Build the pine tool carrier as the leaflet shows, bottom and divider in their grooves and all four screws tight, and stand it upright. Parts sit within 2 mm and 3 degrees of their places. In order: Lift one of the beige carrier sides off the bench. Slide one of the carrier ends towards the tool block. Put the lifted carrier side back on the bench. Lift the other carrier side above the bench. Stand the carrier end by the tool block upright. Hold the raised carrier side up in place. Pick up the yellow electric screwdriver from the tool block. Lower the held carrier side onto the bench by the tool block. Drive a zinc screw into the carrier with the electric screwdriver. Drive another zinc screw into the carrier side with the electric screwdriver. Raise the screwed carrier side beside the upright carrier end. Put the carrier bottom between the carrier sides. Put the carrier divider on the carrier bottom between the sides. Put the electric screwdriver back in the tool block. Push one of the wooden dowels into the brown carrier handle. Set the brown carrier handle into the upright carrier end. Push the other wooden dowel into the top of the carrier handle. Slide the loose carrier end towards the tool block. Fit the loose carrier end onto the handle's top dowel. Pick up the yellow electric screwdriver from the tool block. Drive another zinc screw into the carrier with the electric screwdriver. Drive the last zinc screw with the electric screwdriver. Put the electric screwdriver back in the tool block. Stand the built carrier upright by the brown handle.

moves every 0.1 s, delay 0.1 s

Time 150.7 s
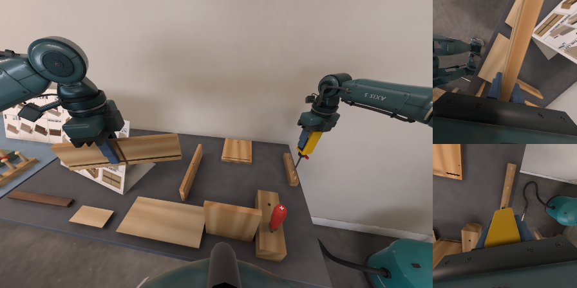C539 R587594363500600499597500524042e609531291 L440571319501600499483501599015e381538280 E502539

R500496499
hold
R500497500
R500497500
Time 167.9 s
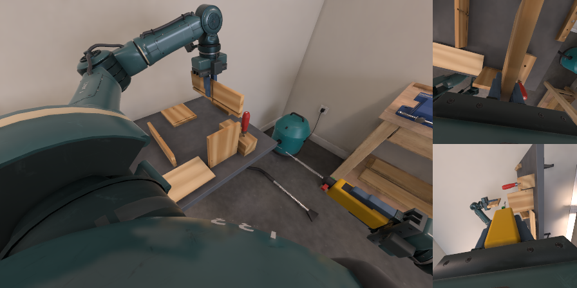C546 R579595297439500579501600500042e620566184 L495576388499600498576502564015e436539346 E543546

R484523516 L495523524501502499500
R485521516 L497529521
R486519516 L498532521
R487518516 L498533519
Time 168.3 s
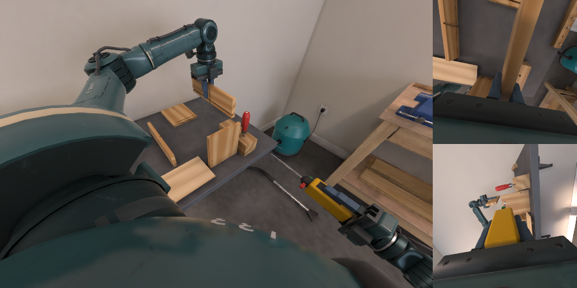C546 R572605304439500579500600500042e617575192 L493587398500600498578501562015e439542347 E543546

R487517516 L499533516
R487516515 L499534513
R488514514 L500535510
R488513515 L502535505
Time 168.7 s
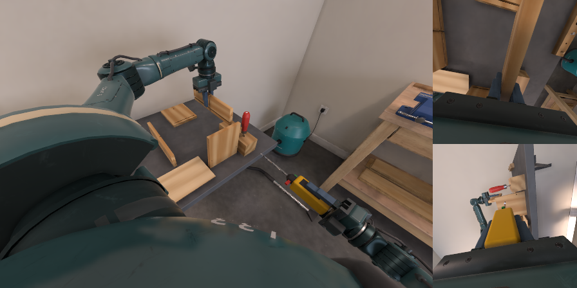C546 R567612311439500579500600500042e613582199 L492602405500600498578501562015e443547348 E543546

R488513515 L504536501
R488513515e492508519 L504536499e506509500
R488513516 L503535498
R488513516 L503532498
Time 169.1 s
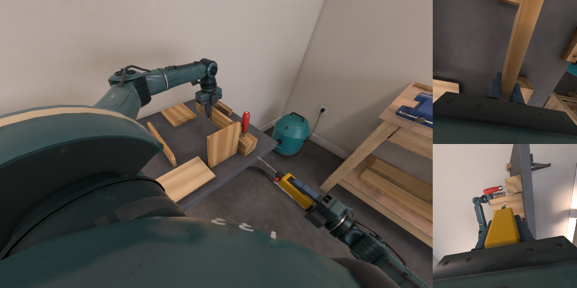C546 R562618318439500579500600501042e609586207 L493618406500600498578501562015e446552348 E543546

R488514516 L503530498
R490513514 L504525498
R490512512 L504520497
R492510510 L503514497
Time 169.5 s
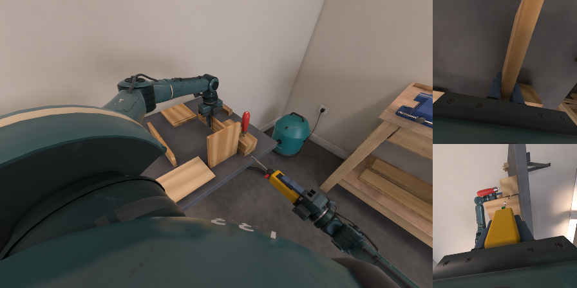C546 R557625324439500579500600500042e604590214 L495630405500600498578501562015e449557348 E543546

R494507509 L503510498
R496504506 L502506499
R497502503 L502503499
hold
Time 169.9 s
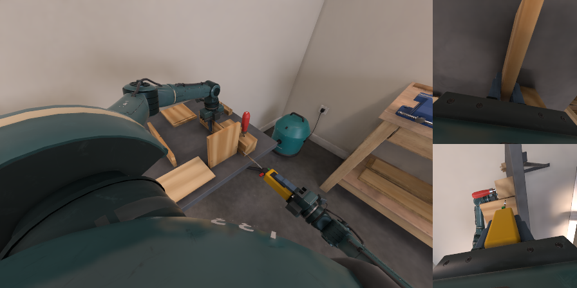C546 R554628328439500579500600500042e601592217 L496634404500600498578501562015e450558348 E543546

hold
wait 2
L500500499500501501500
hold
L501500498
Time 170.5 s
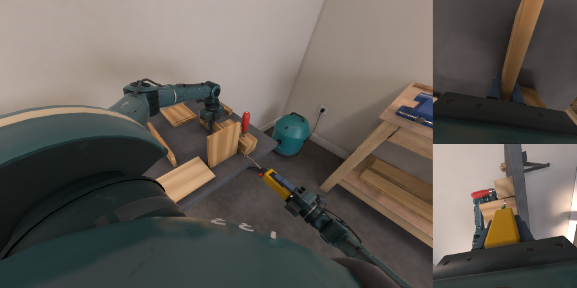C546 R554628328439500580500600500042e601592217 L496635404499600498579502562015e450558348 E543546

L502500498
L502501498
L502501498
L501501498500500501500
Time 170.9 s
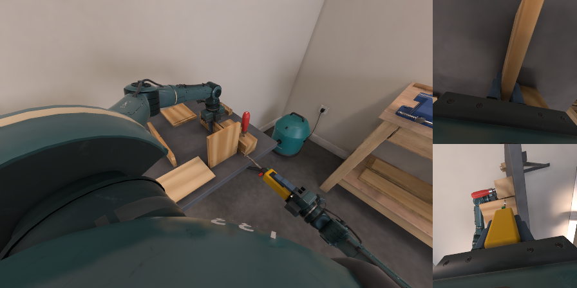C546 R554628328439500580500600500042e601592217 L497635403499600498579502562015e450558348 E543546

L501500498
hold
hold
hold
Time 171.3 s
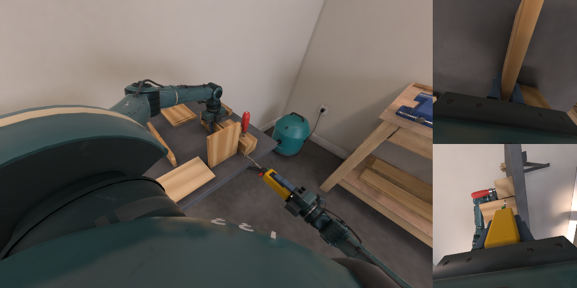C546 R554628328439500580500600500042e601592217 L497635403498600499579502562015e450559348 E543546

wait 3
L501500499
hold
hold
L500499499
hold
hold
